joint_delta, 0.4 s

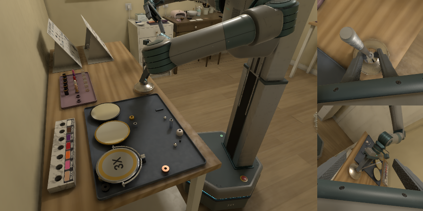R joints 75 86 -84 107 -22 73 -143, 435 -334 307, -10 94 -33, 61 32 72, 128. L joints 77 10 -102 113 -135 76 79, 533 -107 69, 39 -24 -89, -53 -85 0, 40. Torso joints 745. Base. Camera 561 920 614, -9 -81 -58, -99 11 0

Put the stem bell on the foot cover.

L500501501499502498498518 B500500500
